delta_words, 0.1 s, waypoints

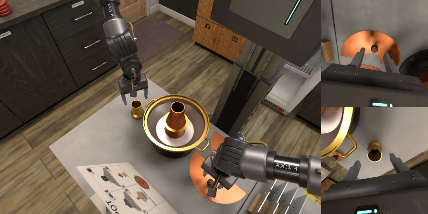R -106 683 539, 0 100 0, -93 0 -36, 84. L 199 745 207, 0 100 0, -72 0 69, 54. Base. Camera 809, 1 81 59, 100 -1 0

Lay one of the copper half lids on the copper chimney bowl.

R down 5 away 1 tipaway 0 L near 1 tipaway 0 B500500501
